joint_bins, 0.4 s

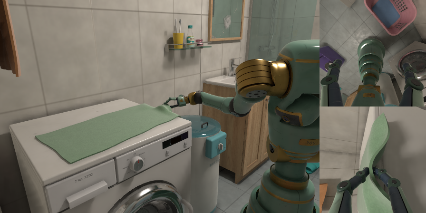R joints -45 -11 124 62 120 -53 86, -375 -450 869, 2 -98 -21, -25 20 -95, 0, tips 0 -9 98, 0 2 98. L joints 100 18 -69 101 -82 111 -4, 358 -3 1022, 0 0 -100, 0 -100 0, 83, tips 0 50 96, 0 -49 97. Torso joints 311. Camera 711 -394 1204, -95 -8 -30, -7 100 -3

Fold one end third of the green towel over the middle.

119 119 116 149 109 141 141 0 128 128 128 128 128 128 128 128 128 128 128 128 128 255 128 128 128 128 128 128 128
